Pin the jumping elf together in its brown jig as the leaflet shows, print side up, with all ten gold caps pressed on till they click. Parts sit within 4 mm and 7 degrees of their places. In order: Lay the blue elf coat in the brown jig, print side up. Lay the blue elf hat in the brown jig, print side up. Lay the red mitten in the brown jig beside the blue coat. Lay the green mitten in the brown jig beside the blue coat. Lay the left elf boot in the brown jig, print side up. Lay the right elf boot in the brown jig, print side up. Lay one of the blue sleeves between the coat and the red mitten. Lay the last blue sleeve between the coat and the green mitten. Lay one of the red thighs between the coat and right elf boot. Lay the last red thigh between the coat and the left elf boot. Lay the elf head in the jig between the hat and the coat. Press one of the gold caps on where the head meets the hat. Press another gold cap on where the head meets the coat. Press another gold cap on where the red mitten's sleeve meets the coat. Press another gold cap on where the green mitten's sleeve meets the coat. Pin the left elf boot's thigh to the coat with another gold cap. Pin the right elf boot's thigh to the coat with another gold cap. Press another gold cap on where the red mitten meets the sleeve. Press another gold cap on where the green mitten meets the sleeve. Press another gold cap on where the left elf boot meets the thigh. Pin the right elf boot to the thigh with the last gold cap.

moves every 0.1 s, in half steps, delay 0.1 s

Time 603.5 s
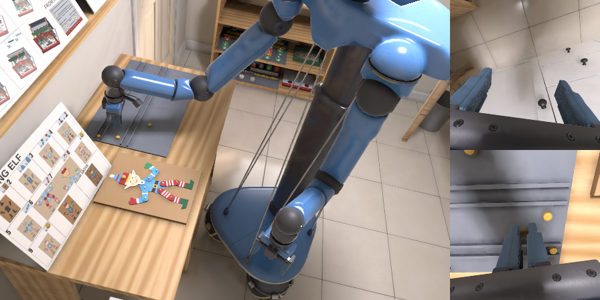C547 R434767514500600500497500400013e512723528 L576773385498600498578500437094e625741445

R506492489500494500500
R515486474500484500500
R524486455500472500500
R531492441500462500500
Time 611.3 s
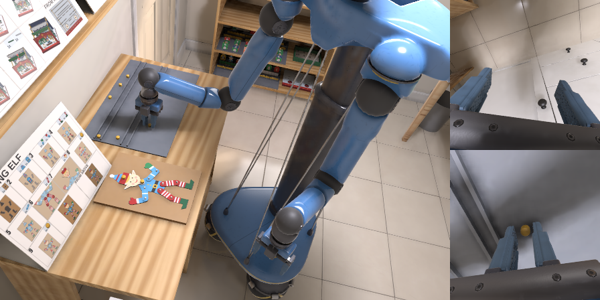C547 R463775525500600500596500471025e540737535 L576773385498600498577500437094e625741445

R501502502
hold
hold
R500500500500500500475
hold
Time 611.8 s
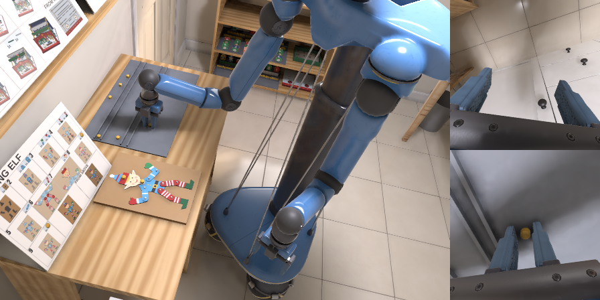C547 R463775525500600500596500471025e540737535 L576773385498600498578500437094e625741445

hold
hold
hold
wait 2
R500494500
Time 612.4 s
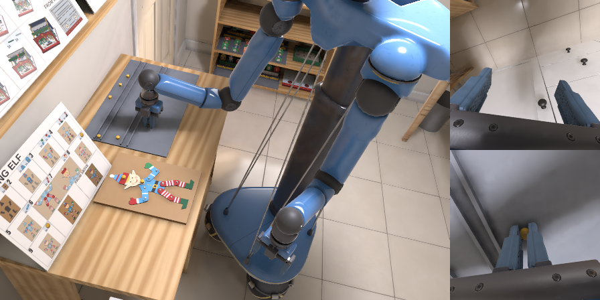C547 R463775525500600500596500471013e540737535 L576773385498600498578500437094e625741445

R500488500
R500482500499500503500
R500476500499500507500
R500470500498500510500
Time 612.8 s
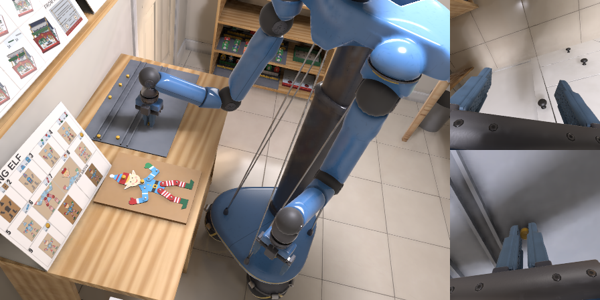C547 R463772525497600500596502471013e540737535 L576773385498600498578500437094e625741445

R499468498498500512500
R499480498
hold
hold
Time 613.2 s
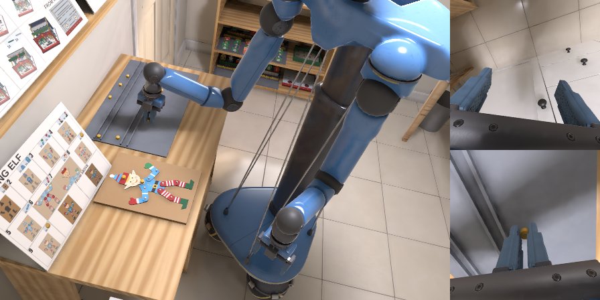C547 R463767525492600499595507471013e541738535 L576773385498600498578500437094e625741445

R498500501
hold
hold
R500492485500498504500
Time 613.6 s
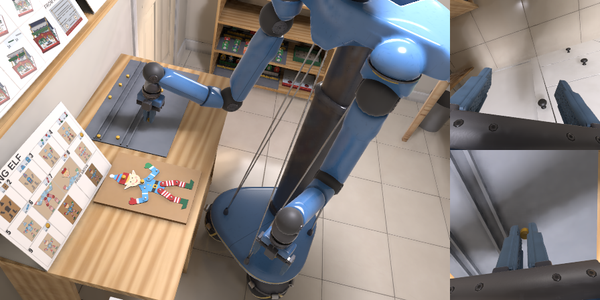C547 R463767525492600499595507471013e541738535 L576773385498600498578500437094e625741445

R501486467500496509500
R504486444499492507500
R505488421499490503500
R505492400498488501500
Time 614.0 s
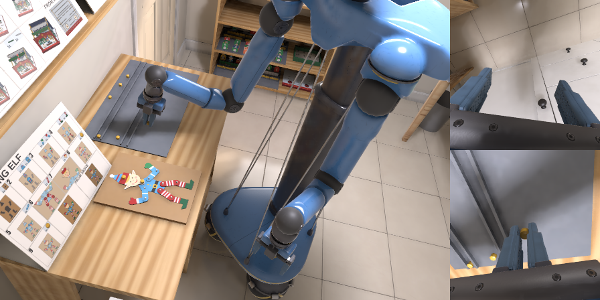C547 R464764513488599498596511476013e542738532 L576773386498600498578500437094e625741445

R505496387499486498500
R508500383500486496500
R510500382499484494500
R512500382501484493500
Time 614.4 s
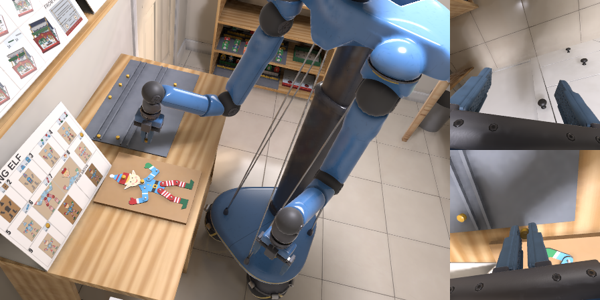C547 R465764487491600497599509487013e537735523 L576773385498600498577500437094e625741445

R512498382501486493500
R512500382502486490500
R513502385504484489500
R512506401501486493500
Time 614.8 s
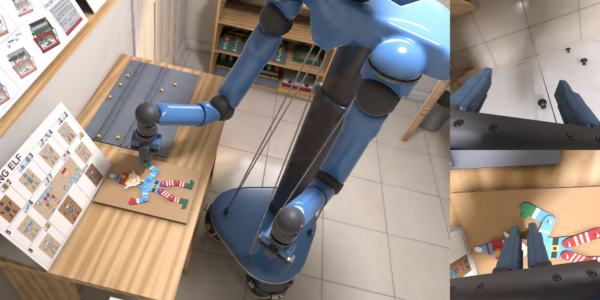C547 R468764461498600500600502498013e530728509 L576773385498600498578500437094e625741445

R508512418498490496500
R504514439499492498500
R502514460
R499514478498498501500
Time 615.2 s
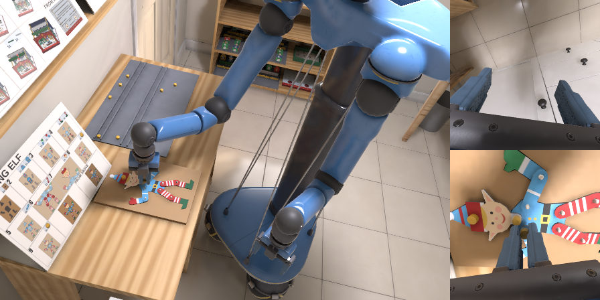C547 R470767447500600500600500504013e527723501 L576773385498600498577500437094e625741445

R500514491
R498506496500498500500
R500502500
hold
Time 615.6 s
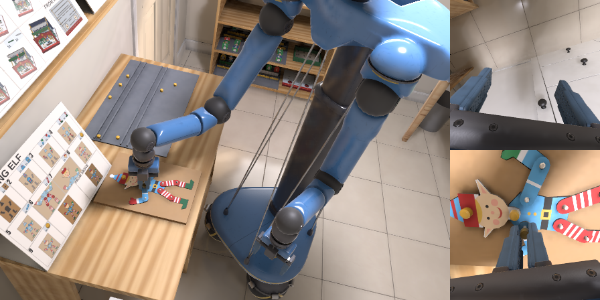C547 R470769446500600500600500506013e527723500 L576773385498600498578500437094e625741445

hold
R500502500
R499504503
R499508503
R500512500
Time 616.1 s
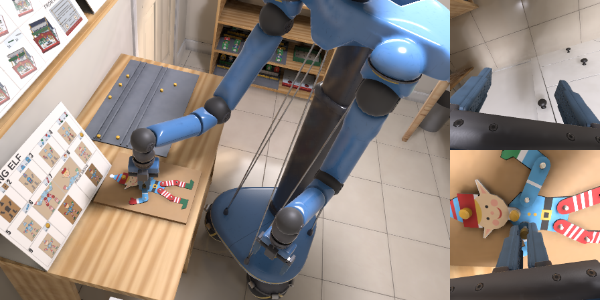C547 R470770446500600500600500506013e527723501 L576773385498600498578500437094e625741445

R500514500
R501516502
R501514502
R501516502
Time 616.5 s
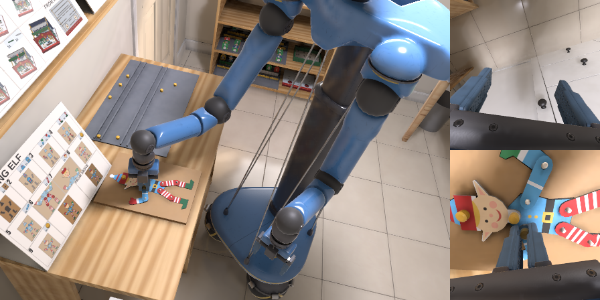C547 R470772446499600500600501506013e527723501 L576773386498600498577500437094e625741445

R501510502
R501502502
hold
hold
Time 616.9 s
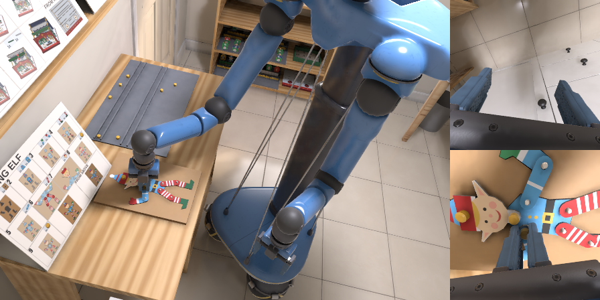C547 R470772446500600500600500506013e527723501 L576773385498600498578500437094e625741445

hold
R501502502500500500514
R501502502499500498512
hold
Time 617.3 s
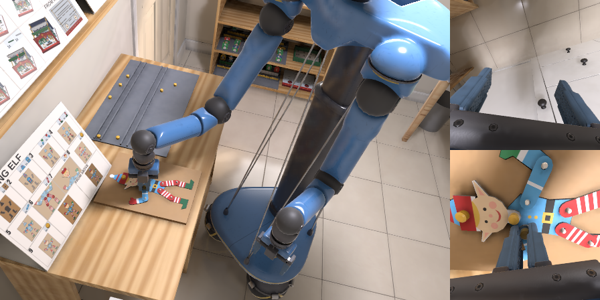C547 R470772446500600500600500506013e527723501 L576773385498600498578500437094e625741445

hold
hold
hold
R500496500
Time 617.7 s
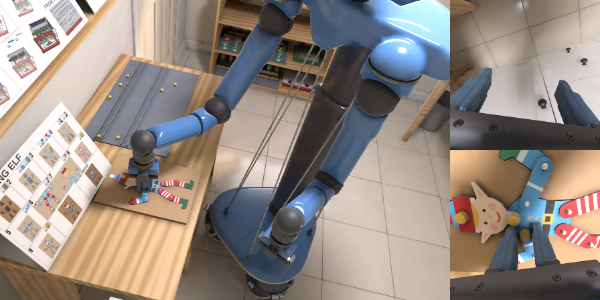C547 R470773446500600500600500506025e527723501 L576773385498600498577500437094e625741445

R500492500
R500488500
R500482500
R500476500
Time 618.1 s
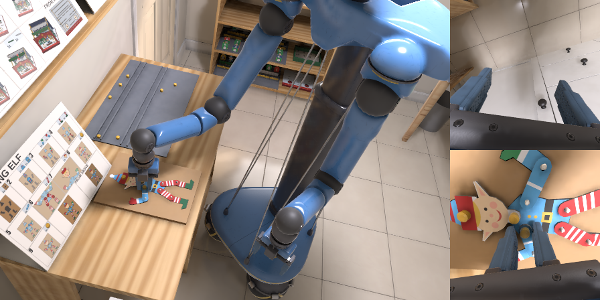C547 R470770446500600500600500506025e527723501 L576773385498600498577500437094e625741445

R500470500
R500470500
R500480500
hold
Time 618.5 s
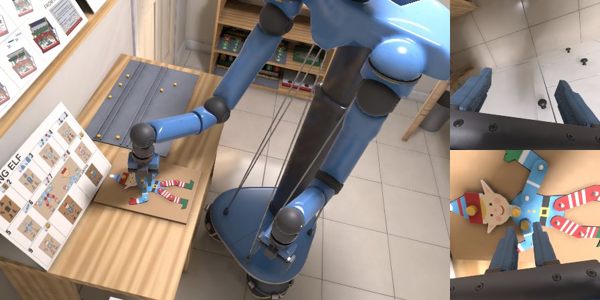C547 R470765446500600499600500506025e526723500 L576773385498600498578500437094e625741445

hold
hold
R493500514500492500500
R482498529500482500500
R471496549500472500500
